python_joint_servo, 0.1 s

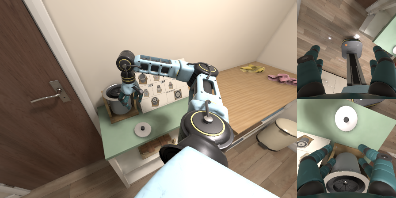R joints 84 82 -74 116 -87 99 136, 405 -359 181, 1 -1 -100, 21 98 -1, 55, tips 19 -38 132, 19 33 132, -19 37 132, -19 -34 131. L joints 106 30 -74 88 -76 114 -27, 462 115 331, 0 0 -100, 0 -100 0, 112, tips 19 66 131, 19 -66 131, -19 -66 131, -19 66 131. Torso joints 680. Base. Head -56 41. Camera 102 -71 568, 42 -62 -66, -82 -57 0
right.servo_j([1.474, 1.426, -1.291, 2.029, -1.519, 1.735, 2.382])
right.gripper.move(0.055)
right.move_thumb(0.019, -0.038, 0.132)
right.move_index(0.019, 0.033, 0.132)
right.move_middle(-0.019, 0.037, 0.132)
right.move_ring(-0.019, -0.034, 0.131)
left.servo_j([1.847, 0.521, -1.294, 1.534, -1.325, 1.984, -0.472])
left.gripper.move(0.112)
left.move_thumb(0.019, 0.066, 0.131)
left.move_index(0.019, -0.066, 0.131)
left.move_middle(-0.019, -0.066, 0.131)
left.move_ring(-0.019, 0.066, 0.131)
torso.move(0.680)
base.move(0.000, 0.000, 0.000)
head.move(-0.969, 0.724)

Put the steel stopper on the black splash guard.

right.servo_j([1.360, 1.574, -1.361, 2.213, -1.572, 1.570, 2.418])
right.gripper.move(0.039)
right.move_thumb(0.019, -0.026, 0.131)
right.move_index(0.019, 0.028, 0.131)
right.move_middle(-0.019, 0.026, 0.131)
right.move_ring(-0.019, -0.028, 0.131)
left.servo_j([1.847, 0.521, -1.295, 1.534, -1.326, 1.984, -0.472])
